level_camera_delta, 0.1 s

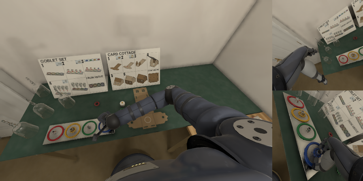R -196 657 237, 0 100 0, -77 0 64, 20, tips 16 23 106, 17 71 107, 6 45 65, -10 43 57, -22 41 52. L -562 245 69, 0 100 0, 34 0 -94, 96, tips 15 12 123, 21 -106 124, 4 -106 125, -13 -107 122, -28 -104 102. Base. Head -20 51. Camera 674, 0 78 62, 100 0 0

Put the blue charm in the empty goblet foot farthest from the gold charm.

R500498500500500500498t501501500i500498500m500500500r500500500l500500500 B500500500
